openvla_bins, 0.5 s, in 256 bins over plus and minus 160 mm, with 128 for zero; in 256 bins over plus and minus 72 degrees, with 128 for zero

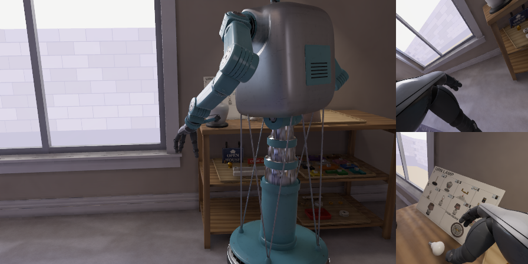R 415 -252 1860, -42 90 6, -30 -20 93, 68, tips 15 5 124, 24 88 126, 6 88 125. L -43 82 1268, 2 98 22, 64 15 -76, 96, tips 15 12 123, 21 -106 124, 4 -106 125. Base. Camera 1097, -2 -98 -22

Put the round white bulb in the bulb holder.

110 195 148 126 128 136 181 128 128 128 128 128 128 128 128 128 128 128 128 128 128 128 255 128 128 128 128 128 128 128 128 128 128 128 128
